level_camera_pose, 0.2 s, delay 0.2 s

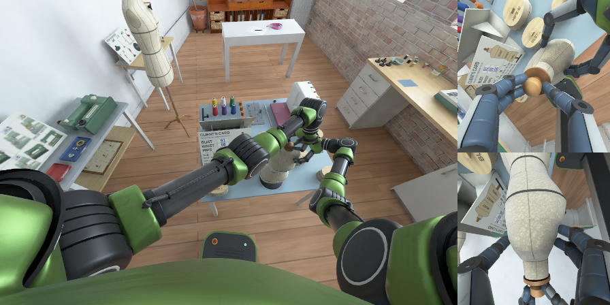R 361 742 453, -82 57 -10, 11 0 -99, 72, tips 0 -46 145, 12 45 147, -12 40 147. L 312 647 447, -20 95 22, 63 30 -72, 21, tips 0 20 145, 12 -18 146, -12 -20 146. Base. Camera 1096, 0 85 53, 100 0 0
R590686363418557490511500401072t500500500i500500500m500500500 L578662362480595522563530428021t500500500i500500500m500500500 B500500500

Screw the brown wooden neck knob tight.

R590686363418557490511500401057t500509499i500491500m500493499 L577662362510596526463528411007t500490497i500508498m500508497
